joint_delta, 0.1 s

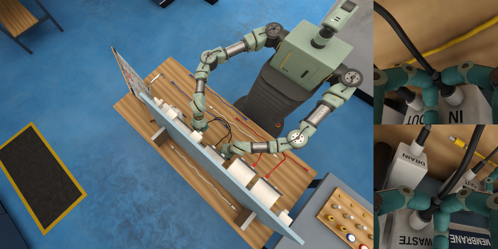R joints 80 32 -84 69 110 -80 -34, 660 -182 179, 22 27 -94, -6 96 26, 8, tips 0 -14 132, 9 8 131, -3 9 130. L joints 75 7 -99 53 104 -63 -28, 638 -6 56, 18 -26 -95, 5 97 -25, 8, tips 0 15 133, 8 -7 133, -3 -9 131. Torso joints 388. Base. Camera 912 37 1301, -20 -26 -94, -70 71 -5

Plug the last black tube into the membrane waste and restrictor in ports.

R500499500498500500498492t500514490i486490487m508487488 L501497503491505496493492t500485490i483512485m510512487
